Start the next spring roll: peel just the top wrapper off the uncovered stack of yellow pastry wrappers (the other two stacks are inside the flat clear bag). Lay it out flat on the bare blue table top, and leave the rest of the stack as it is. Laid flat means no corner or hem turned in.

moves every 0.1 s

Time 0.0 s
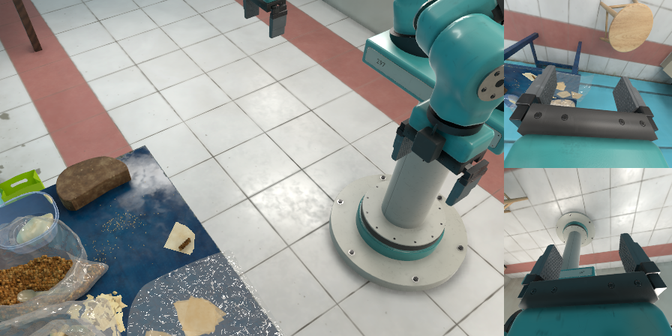C549 R501643483500600500445500583094 L558628352500600500555500416094

hold
L499501499499501500500
L497501497499502500500
L493503494498505500500
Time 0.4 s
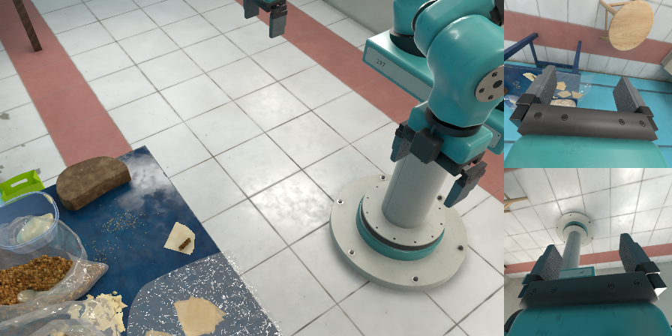C549 R501643483500600500445500583094 L557629351500600499553499415094

L489505490496509499500
L485506486494512499500
L480508482492516499500
L475510478490520498500
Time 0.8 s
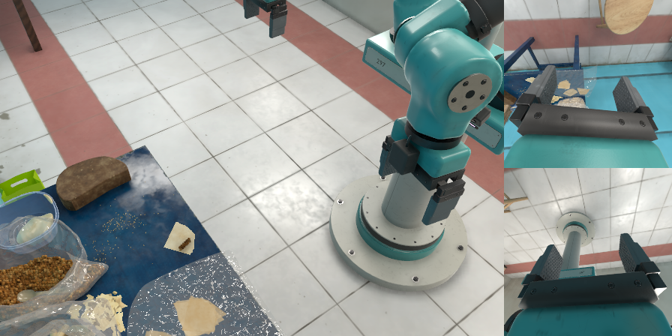C549 R501642483500600500445500583094 L549632344501599489533489406094

L470513476489523498500
L468514476488525497500
L465514477487526496500
L464514478488526495500
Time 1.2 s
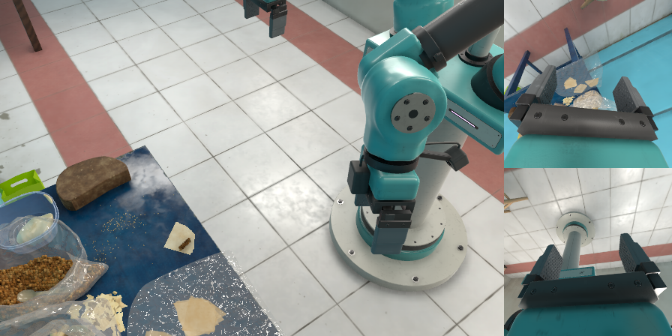C549 R501642483500600500445500583094 L535638334499596472495472404094

L464515480488526495500
L465515483488526495500
L463516485488527494500
L464516487488527493500
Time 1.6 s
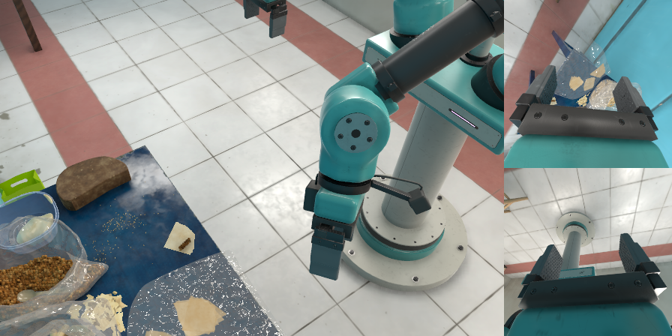C549 R501642483500600500445500583094 L519645327493590458456459420094

L463517488487527493500
L463518491487526492500
L464518494488526492500
L464519496488526491500
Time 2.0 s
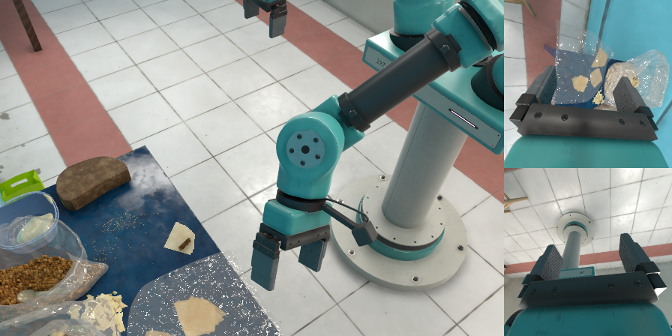C549 R501642483500600500445500583094 L503653324484583446425455453094

L465520498488526491500
L464522500487526490500
L466522502487526490500
L465524505487526490500
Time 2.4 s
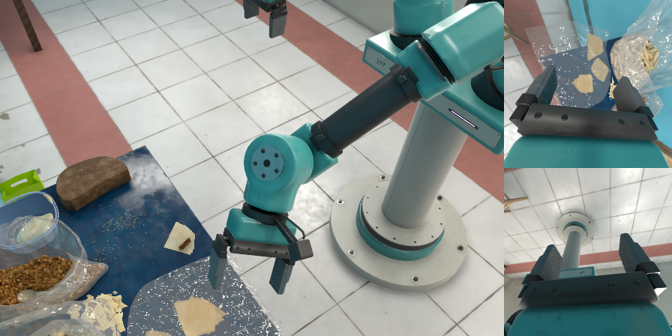C549 R501642483500600500445500583094 L488662325474575440407463494094

L467523507487526490500
L467526510487526489500
L469527512487525489500
L472526513487523489500
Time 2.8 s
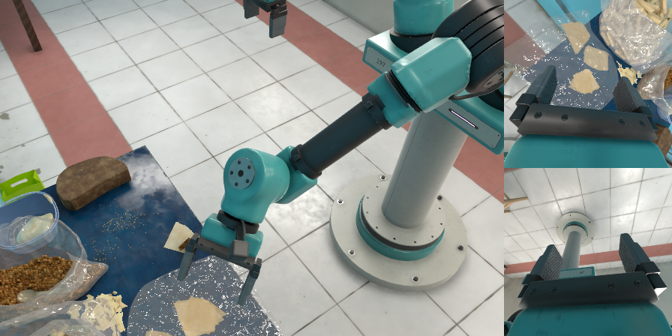C549 R501642483500600500445500583094 L474673330462569438408481535094

L477523512488521490500
L482519511491517493500
L486515509493513495500
L490511506495509496500
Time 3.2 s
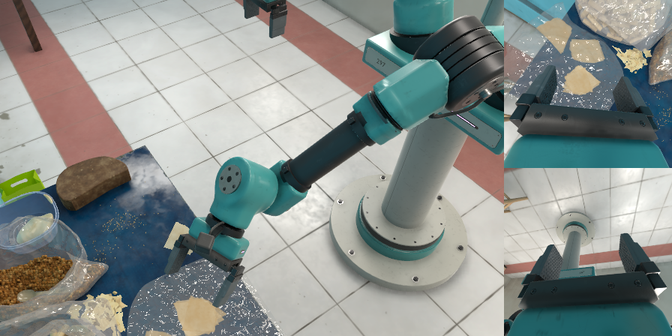C549 R501642483500600500445500583094 L466681334455565439418497558094

L494508505497506497500
L497503502498503499500
L498501501
hold
hold
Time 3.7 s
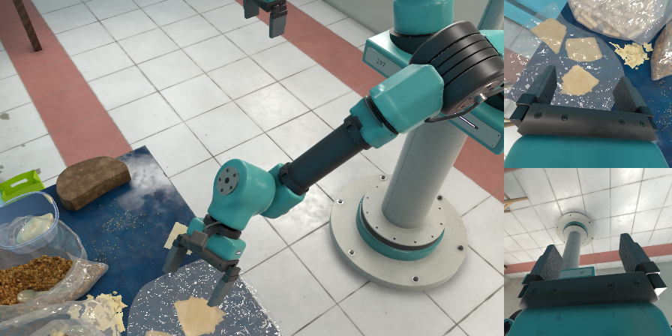C549 R501642483500600500445500583094 L465683335453564439421500561094

L500501500500500500460
L500504500500500500460
L501509499500500500460
L501514499500500500460
